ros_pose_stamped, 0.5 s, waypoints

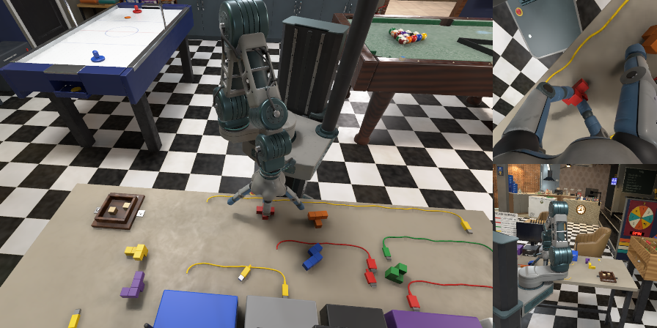R 337 114 43, 0 0 -100, 88 48 0, 15, tips 0 -16 158, 113 0 148, 0 18 158, -115 0 146. Base. Camera 748 293 695, -59 -37 -72, -54 84 1
pose: {position: {x: 0.3366, y: 0.1137, z: 0.0431}, orientation: {x: 0.512, y: 0.859, z: 0.001, w: 0.001}}
gripper: {position: 0.0154}
thumb: {thumb_x: 0.0000, thumb_y: -0.0164, thumb_z: 0.1576}
index: {index_x: 0.1125, index_y: 0.0000, index_z: 0.1476}
middle: {middle_x: 0.0000, middle_y: 0.0180, middle_z: 0.1582}
ring: {ring_x: -0.1148, ring_y: 0.0000, ring_z: 0.1460}
base: {forward: 0.0000, left: 0.0000, turn_left: 0.000}

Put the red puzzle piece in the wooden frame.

pose: {position: {x: 0.3731, y: 0.0478, z: 0.0757}, orientation: {x: 0.512, y: 0.859, z: 0.001, w: 0.001}}
gripper: {position: 0.0005}
thumb: {thumb_x: 0.0000, thumb_y: -0.0126, thumb_z: 0.1557}
index: {index_x: 0.1105, index_y: 0.0000, index_z: 0.1486}
middle: {middle_x: 0.0000, middle_y: 0.0115, middle_z: 0.1548}
ring: {ring_x: -0.1104, ring_y: 0.0000, ring_z: 0.1492}
base: {forward: 0.0001, left: 0.0000, turn_left: 0.000}
